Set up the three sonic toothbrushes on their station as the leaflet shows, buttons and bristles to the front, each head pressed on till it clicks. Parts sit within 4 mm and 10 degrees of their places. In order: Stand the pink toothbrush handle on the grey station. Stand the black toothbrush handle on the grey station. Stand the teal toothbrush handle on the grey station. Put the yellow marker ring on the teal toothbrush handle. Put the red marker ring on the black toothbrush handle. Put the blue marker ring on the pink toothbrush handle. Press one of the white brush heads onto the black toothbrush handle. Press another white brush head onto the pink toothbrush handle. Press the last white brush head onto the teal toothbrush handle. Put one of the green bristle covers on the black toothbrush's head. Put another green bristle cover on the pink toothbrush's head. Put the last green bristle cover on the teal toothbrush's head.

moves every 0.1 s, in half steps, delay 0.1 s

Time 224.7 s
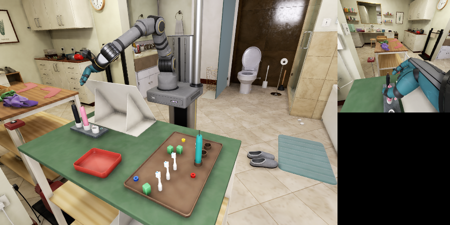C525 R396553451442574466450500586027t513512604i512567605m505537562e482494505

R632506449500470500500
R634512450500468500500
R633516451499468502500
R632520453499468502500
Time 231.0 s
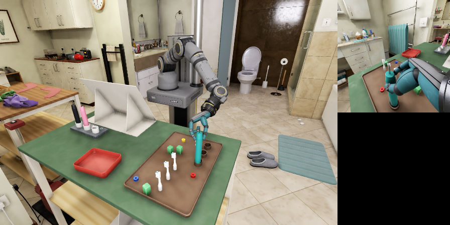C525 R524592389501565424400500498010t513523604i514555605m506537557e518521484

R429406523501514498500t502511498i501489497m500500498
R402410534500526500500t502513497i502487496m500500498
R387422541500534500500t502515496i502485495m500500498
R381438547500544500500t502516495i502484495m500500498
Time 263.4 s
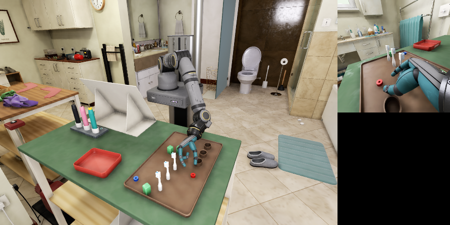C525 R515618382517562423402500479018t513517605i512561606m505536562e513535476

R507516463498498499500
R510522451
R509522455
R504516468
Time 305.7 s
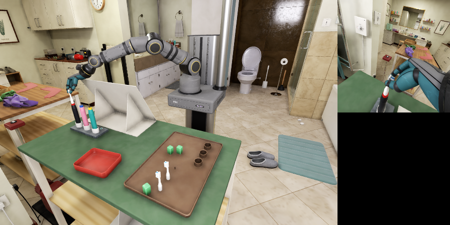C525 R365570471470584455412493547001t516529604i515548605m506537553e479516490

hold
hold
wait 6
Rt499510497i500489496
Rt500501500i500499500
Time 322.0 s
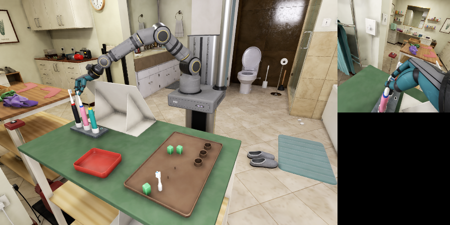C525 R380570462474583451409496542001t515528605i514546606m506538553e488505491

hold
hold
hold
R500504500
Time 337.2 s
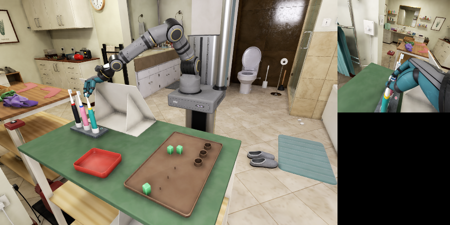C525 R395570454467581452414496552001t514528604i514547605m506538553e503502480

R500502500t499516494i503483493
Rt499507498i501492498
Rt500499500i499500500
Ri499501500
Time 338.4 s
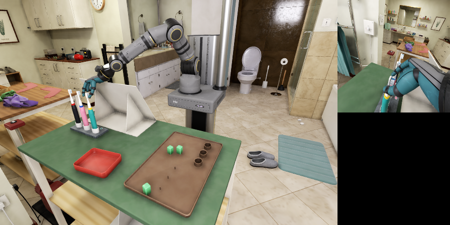C525 R395570453467582452414496551021t513516604i512562606m506536558e503502480

Rm499500503
hold
Rt500501500m500500501
R499494497
R501486494
R506468476500496500500
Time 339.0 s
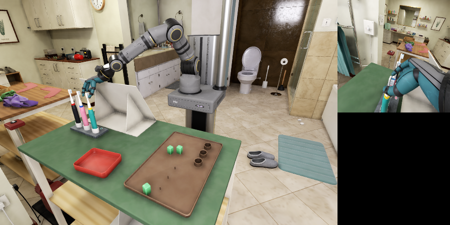C525 R395570453467582452414496551021t513516604i512563606m505536562e503502480

R513448455500494500500
R527436428500486500500
R540438405501480498500
R553454390501470498500
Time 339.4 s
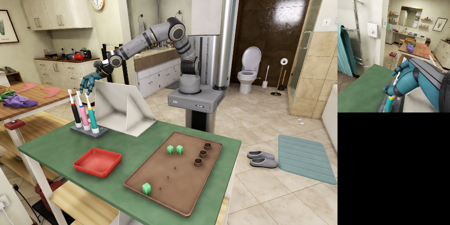C525 R397563447469582451413496549021t513516604i512563606m505536562e506501479

R561474383501462498500
R568492382501456498500
R572508384499452497500
R574522388499450497500
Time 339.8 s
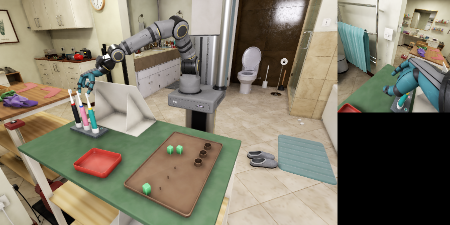C525 R406558429479582447405496531021t513516604i512563606m505536562e509499480

R574536392499450497500
R577546396501452498500
R577554399501452498500
R580562402499452497500
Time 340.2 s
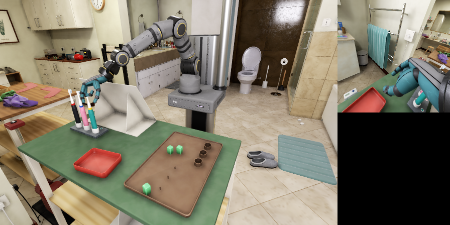C525 R419562411495583444400497504021t513516604i512563606m505536562e507499482

R580568407499452497500
R578570410499452497500
R578574415499450497500
R579578417499450497500
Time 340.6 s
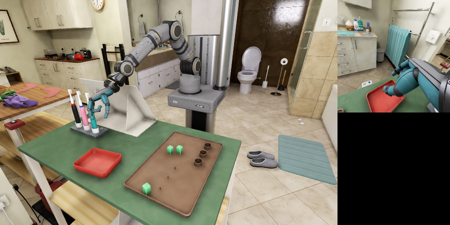C525 R431572397509583445402498481021t513516604i512563606m505536562e500503481

R579580420501452498500
R579582420500452500500
R578584422500454500500
R579586425499458497500
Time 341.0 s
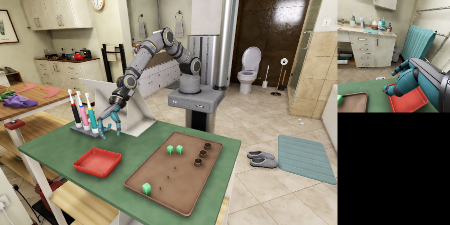C525 R446586381526583452413499451021t513516604i512563606m505536562e491512478

R580588427499466497500
R583588431499476497500
R582586433500484500500
R571574445
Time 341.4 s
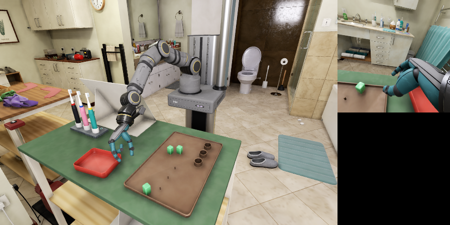C525 R460600369537583458425500434021t513516604i512563606m505536562e486526472

R558558456
R539538473
R522522485
R511510492
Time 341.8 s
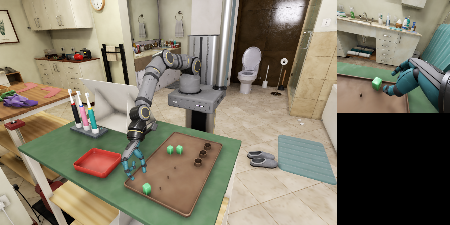C525 R470611361538583460427500431021t513516604i512563606m505536562e491534464

hold
hold
hold
R504506497
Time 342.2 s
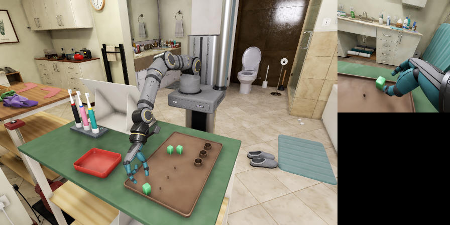C525 R472612360538583460427500432021t513516604i512563606m505536562e492535463

R509514491
R519530481498502499500
R525538475
R524536477
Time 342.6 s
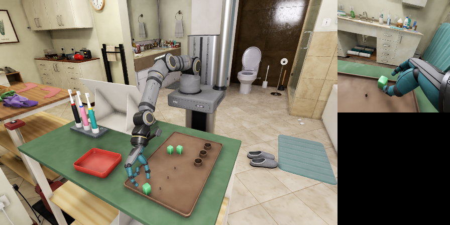C525 R473615358538583459427500432021t513516604i512563606m505536562e493537462

R516526483
R509514491
hold
hold
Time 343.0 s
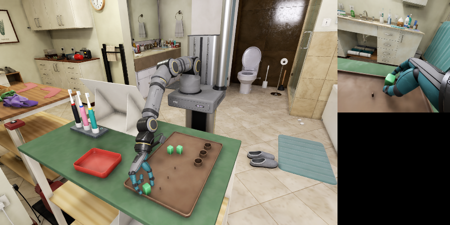C525 R476619355538583459427500432021t513516604i512563606m505536562e496543459

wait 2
Rt499505500i500493500
R497498501
Ri500493500
Rt500504500i500493499
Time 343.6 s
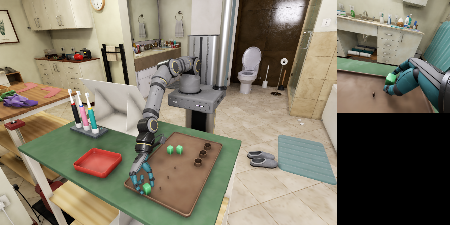C525 R476620355538583459426500432016t513519604i512559606m505536562e496543459

Rt500504500i500493500
Ri501493500
Rt500501499i500498499
Rt501506499i501494498m500500499
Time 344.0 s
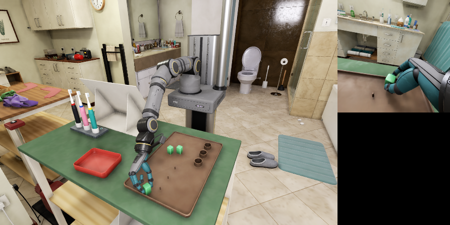C525 R476619355538583459426500432010t512522605i513554606m505536562e496543459

Rt501511497i501491496m500500497
Rt501512497
Rt501512497i502489497m500500497
Rm500500497
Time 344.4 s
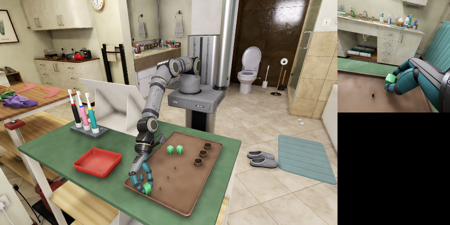C525 R476620355538583459426500432009t513523604i513553605m505536559e496543459

hold
Rm500500497
R499492502
R499484502
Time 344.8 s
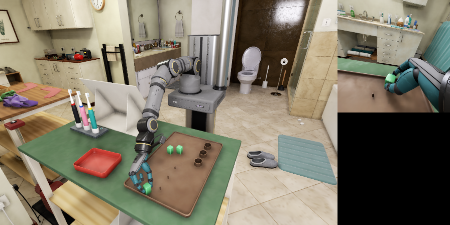C525 R476619355538583459426500432009t513523604i513552606m505537556e496543459

R490462510m500500498
R475438525501502498500
R454416543500504500500
R437406562500508500500m500501498
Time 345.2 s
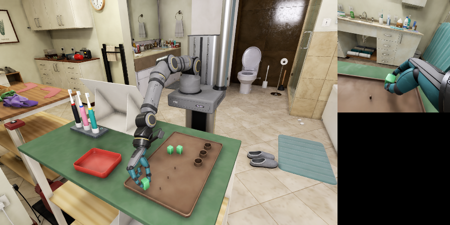C525 R474613357538583458426500433009t513523604i513552606m505537554e495539460

R423406575500512500500
R416410584501518498500
R414414588501524498500
R412418591501528498500
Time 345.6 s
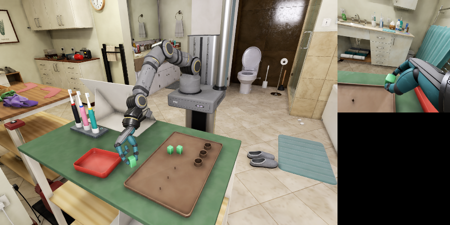C525 R462598369535583455421500439009t513523604i513552606m505538553e490524470

R409422592500532500500
R409426594500534500500
R409428594500534500500
R408430596500536500500
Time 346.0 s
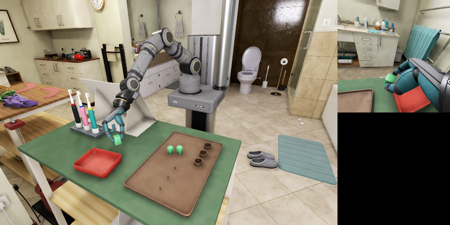C525 R447585384526582450411500454009t513523604i513552606m505538553e491511479

R407432597500536500500
R407434597500536500500
R407438597501536498500
R407440597501538498500
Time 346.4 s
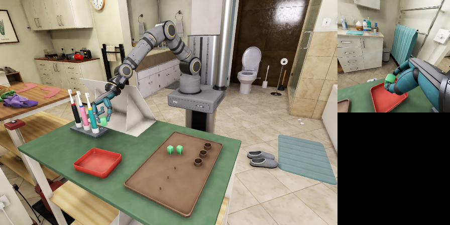C525 R432574399515582445404500472009t513523604i513552606m505538553e494503486

R406442599500538500500
R406444599502538501500
R405446601502540501500
R405448601502540501500
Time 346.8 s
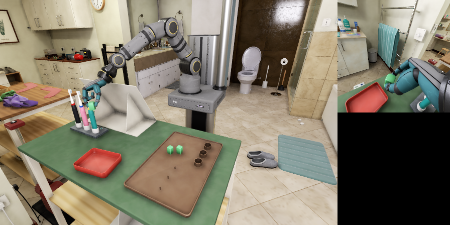C525 R416565416504582443400500493009t513523604i513552606m505538553e497499490

R407452602500540500500t502511497
R406456604500540500500
R403460604500542500500
R403466604502542501500
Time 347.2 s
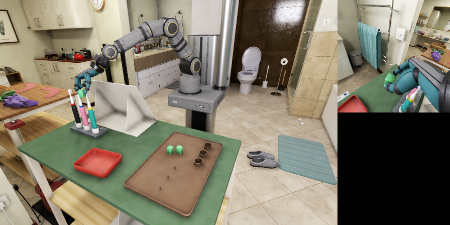C525 R400557432491582444401501516009t513523604i513553606m505538553e498498491

R403470604502540501500
R404478607502538501500
R403488609500534500500
R403500609500530500500
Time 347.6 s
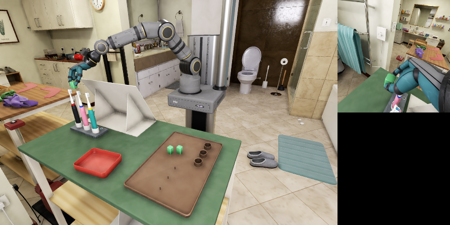C525 R384553450479583448407500538009t513523604i513553606m505538553e493501490

R409514601500522500500
R423526588502516501500
R441532568
R461532547
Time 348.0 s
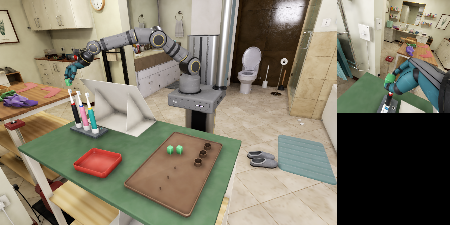C525 R369555466473583451413501549009t513523604i513553606m505538553e484509492

R476526528499502502500
R488518514
hold
hold
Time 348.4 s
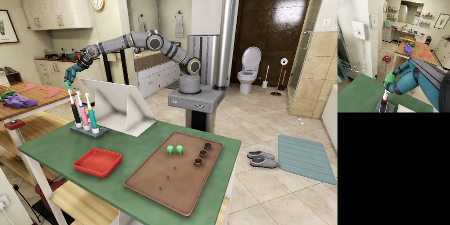C525 R365559471472583451413500550009t513523604i513553606m505538553e479513495

R500500500
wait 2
R501502498504498502500
R502504496507496504500
R502508496507496504500
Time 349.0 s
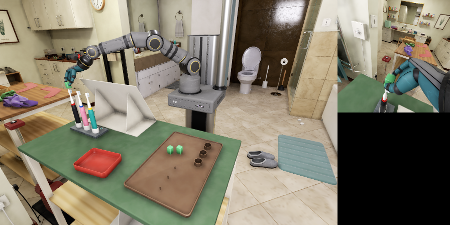C525 R365560471472583452413499550009t513523604i513553606m505538553e479513495

R501510498
R500514500
R500518500
R500522500
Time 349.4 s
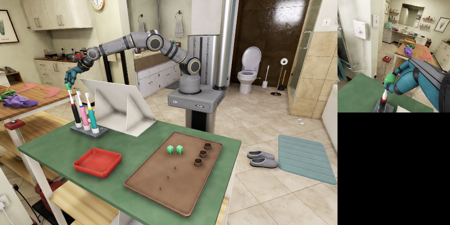C525 R365562471471584453413497548009t513523604i513553606m505538553e479513494

R500526500
R500528500
R500528500
R500522500
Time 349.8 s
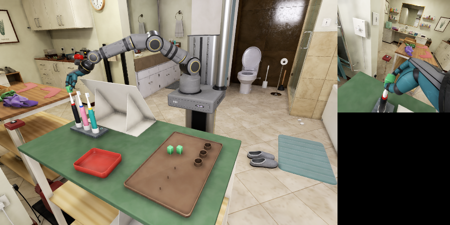C525 R365566471471584453413497548009t513523604i513553606m505538553e479514494

R500518500
hold
hold
hold
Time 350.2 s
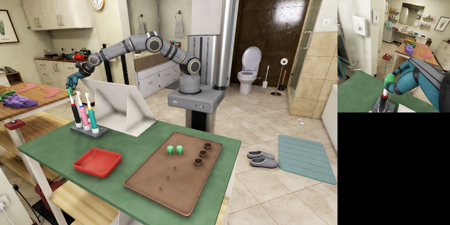C525 R365569471471584453413497548009t514523604i513553606m505538553e478515494

Rt501508498i501491497
Rt500503499i500497499
Rt500499500i500501500
Rt500499500
Rt500498500i500502500
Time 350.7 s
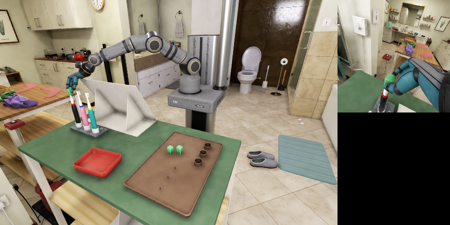C525 R365569471471584453413497548012t514522604i513554606m505538553e478515494

Rt500498500i500502500
Rt500494500i500507500m500500502
Rt500494500i500508500m500499505
Rt499496500m500498506
Rt499499500m500499506
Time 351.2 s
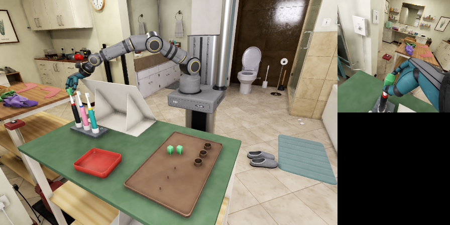C525 R365569471471584453413497548020t514516604i513561606m505537556e478515494

R500498500m500500505
R504490502
R507476504
R523448499500498500500m500500501
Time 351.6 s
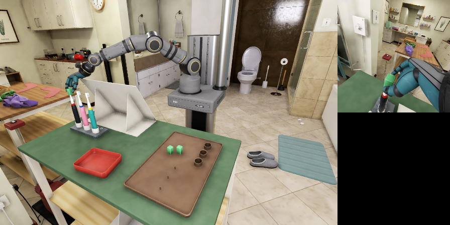C525 R365568471471584453413497548021t513516604i513563606m505536561e478514494

R541424488500494500500m500500501
R565410472500488500500
R584410454500480500500e571424520
R598418441498472499500
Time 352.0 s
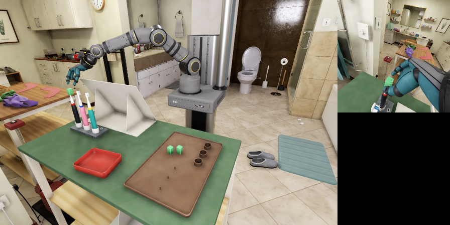C525 R372556469473584452411497545021t513516604i513563606m505536562e484507494

R607428433498466499500
R612440426498462499500
R616452424498458499500
R617464422498456499500
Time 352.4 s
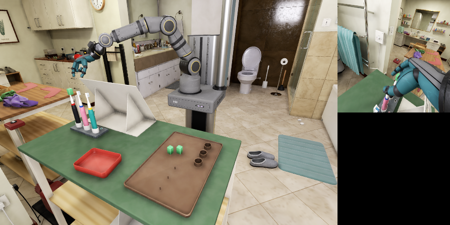C525 R387546460480583448405497531021t513516604i513563606m505536562e496496499

R620472421498454499500
R621482422497454496500
R624492421497454496500
R625504424497456496500
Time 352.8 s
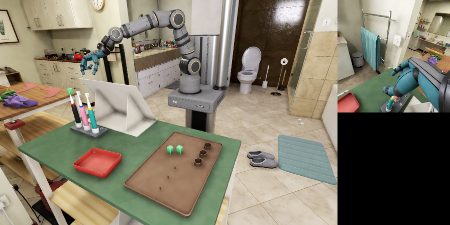C525 R410541445496582444400497503021t513516604i513563606m505536562e507489505

R625512424498456499500
R624522426499456497500
R622532429499456497500
R620542433499456497500
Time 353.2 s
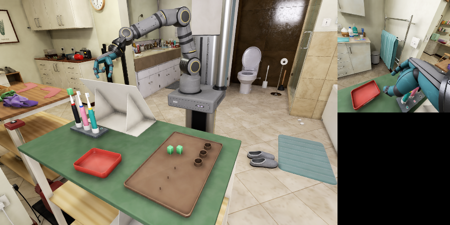C525 R431543433510582444402498479021t513516604i513563606m505536562e514487508

R618552437501456498500
R616560440501456498500
R614572444501456498500
R609582450501458498500
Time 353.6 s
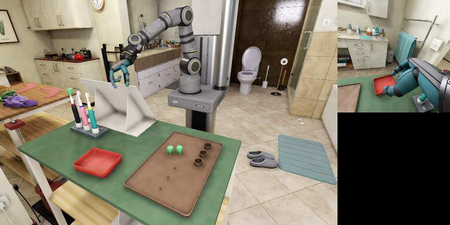C525 R451551423524582448410499456021t513516604i513563606m505536562e517486508

R604590454501458498500
R599598460502460501500
R593606466502462501500
R587614474502468501500
